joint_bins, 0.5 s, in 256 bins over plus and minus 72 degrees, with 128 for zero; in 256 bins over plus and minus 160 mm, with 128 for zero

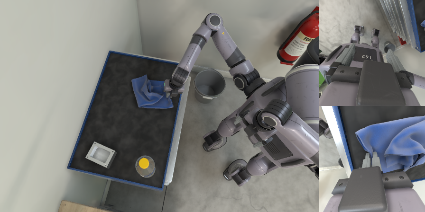R joints 7 108 -8 123 94 -75 -25, 347 -435 16, 16 -12 -98, 82 -54 20, 8. L joints 152 -3 -98 71 -28 100 -105, 272 -53 293, 0 0 -100, 0 -100 0, 94. Torso joints 354. Camera 655 -55 1070, -20 -31 -93, -84 54 0

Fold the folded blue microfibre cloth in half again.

128 128 128 128 129 128 128 0 128 128 128 128 128 128 128 255 128
